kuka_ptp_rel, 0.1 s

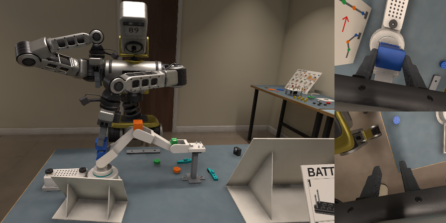R joints 113 49 -65 140 -47 104 13, 208 -162 327, 0 0 -100, 100 -6 0, 35. L joints 94 -5 -94 55 -76 76 -30, 503 -116 180, 0 -25 -97, -100 -1 0, 47. Torso joints 473. Base. Camera 1268 3 513, -95 14 -28, 14 99 4

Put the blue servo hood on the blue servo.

L: PTP_REL {A1 -0.10, A2 -0.06, A3 -0.04, A4 -0.13, A5 -0.04, A6 -0.06, A7 -0.08}
L: GRIP(37.1)
